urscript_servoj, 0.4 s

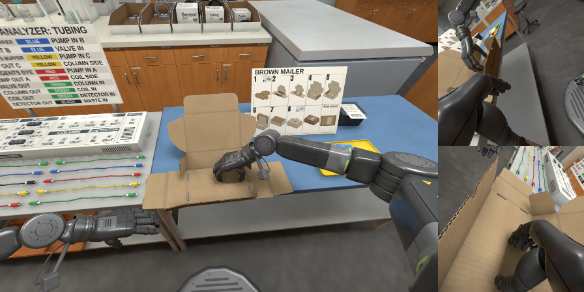R joints 67 37 -87 91 93 -47 -40, 445 -62 817, 1 1 -100, 10 99 1, 60, tips 16 7 124, 21 82 125, 4 82 125, -12 83 122, -27 86 109. L joints 11 85 -50 127 109 -25 -65, 252 229 825, 6 -19 -98, -28 94 -20, 96, tips 15 12 123, 21 -104 125, 4 -106 125, -12 -107 122, -28 -104 102. Torso joints 309. Base. Head -3 46. Camera 83 -2 1399, 67 -4 -74, -5 -100 0
servoj([1.1694, 0.6454, -1.5159, 1.5924, 1.6265, -0.8176, -0.6928]) # right
rq_move(97) # right
set_thumb([0.016, 0.007, 0.124]) # right
set_index([0.021, 0.082, 0.125]) # right
set_middle([0.004, 0.082, 0.125]) # right
set_ring([-0.012, 0.083, 0.122]) # right
set_little([-0.027, 0.086, 0.109]) # right
servoj([0.1885, 1.4837, -0.8716, 2.2139, 1.8977, -0.4392, -1.1365]) # left
rq_move(0) # left
set_thumb([0.015, 0.012, 0.123]) # left
set_index([0.021, -0.104, 0.125]) # left
set_middle([0.004, -0.106, 0.125]) # left
set_ring([-0.012, -0.107, 0.122]) # left
set_little([-0.028, -0.104, 0.102]) # left
set_torso([0.309])
set_base([0.000, 0.000, 0.0000])
set_head([-0.0496, 0.8010])

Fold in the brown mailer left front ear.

servoj([1.1470, 0.6431, -1.5175, 1.5743, 1.6344, -0.8053, -0.7236]) # right
rq_move(105) # right
set_thumb([0.015, 0.011, 0.124]) # right
servoj([0.2298, 1.3177, -0.9240, 2.2425, 1.4997, -0.4696, -0.7841]) # left
set_thumb([0.015, 0.013, 0.123]) # left
set_index([0.021, -0.106, 0.124]) # left
set_ring([-0.012, -0.106, 0.122]) # left
set_little([-0.028, -0.105, 0.103]) # left
set_head([-0.0521, 0.7996])
